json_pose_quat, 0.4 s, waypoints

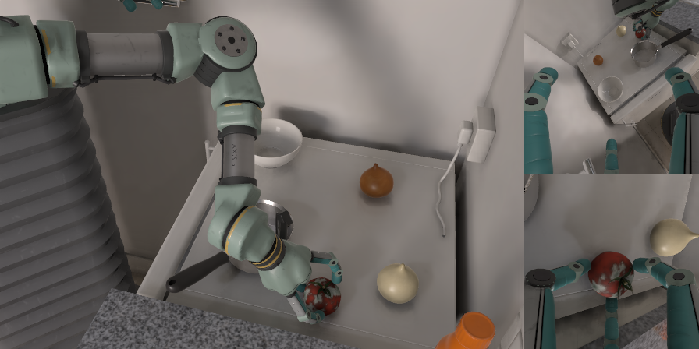R 440 -512 -20, 53 -20 -83, 30 -87 40, 63, tips 0 -39 147, 35 20 147, -34 20 147. L 398 3 352, 39 -66 -65, -86 -51 1, 142, tips 0 82 147, 71 -41 147, -71 -41 147. Camera 103 -917 739, 36 64 -68, 87 -49 -1
{"right": {"position": [0.440, -0.512, -0.020], "rotation": [0.159, 0.934, 0.201, 0.248], "gripper": 0.063, "thumb": [0.000, -0.039, 0.147], "index": [0.035, 0.020, 0.147], "middle": [-0.034, 0.020, 0.147]}, "left": {"position": [0.398, 0.003, 0.352], "rotation": [0.210, 0.789, -0.448, 0.363], "gripper": 0.142, "thumb": [0.000, 0.082, 0.147], "index": [0.071, -0.041, 0.147], "middle": [-0.071, -0.041, 0.147]}}

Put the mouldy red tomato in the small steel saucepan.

{"right": {"gripper": 0.043, "thumb": [0.000, -0.035, 0.146], "index": [0.027, 0.015, 0.146], "middle": [-0.030, 0.018, 0.147]}, "left": {"position": [0.397, 0.003, 0.352], "rotation": [0.210, 0.789, -0.448, 0.364]}}
